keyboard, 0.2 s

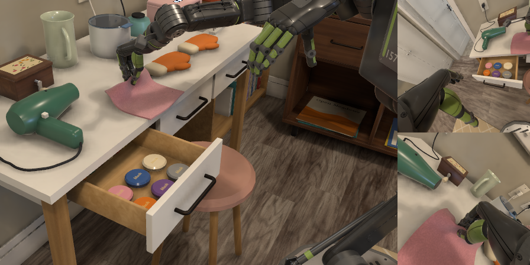R -160 541 1072, -9 99 5, -87 -10 47, 1, tips 15 34 125, 21 50 126, 4 49 125, -13 47 121, -28 49 109. L 170 321 728, 0 100 0, 96 0 28, 96, tips 15 12 123, 21 -106 124, 4 -106 125, -13 -107 122, -28 -104 102. Camera 706, 3 55 83, 100 -5 0

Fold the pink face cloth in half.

R> d12 r15 s6 i4 q1 j6 x1 L> d1
